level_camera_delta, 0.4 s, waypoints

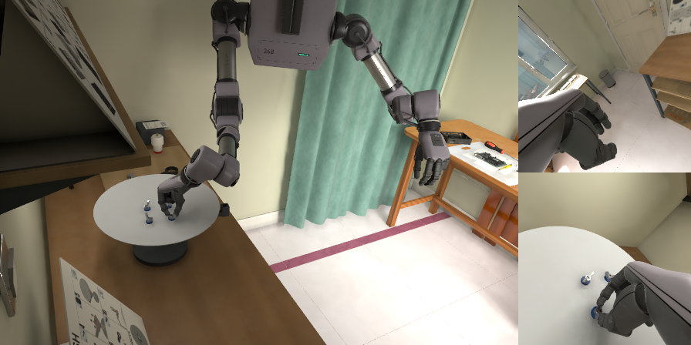R -197 698 931, -1 100 -1, -88 0 47, 1, tips 9 35 124, 21 56 125, 5 44 67, -12 42 59, -28 39 54. L 529 549 987, 0 100 0, -15 0 99, 23, tips 15 -28 124, 22 -66 125, 5 -65 125, -11 -40 66, -27 -38 60. Base. Camera 857, 4 50 86, 100 -9 0

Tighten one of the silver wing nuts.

R500501502500505500499t507503500i500499500m500499502r500500501l500499502 L500501502500500500501t500500500i500500500m500500500r500500500l500500500 B500500500
